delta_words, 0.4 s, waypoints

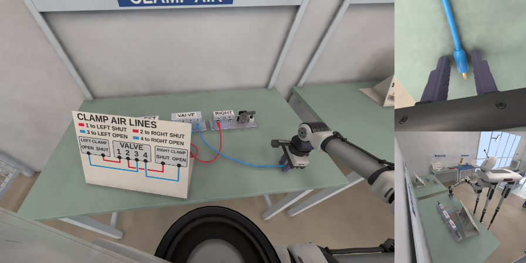R 377 606 330, 0 100 0, 2 0 100, 28. Base. Head 16 49. Camera 622, 0 76 66, 100 0 0

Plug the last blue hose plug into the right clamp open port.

R down 3 tipaway 0 close 28 B500500500
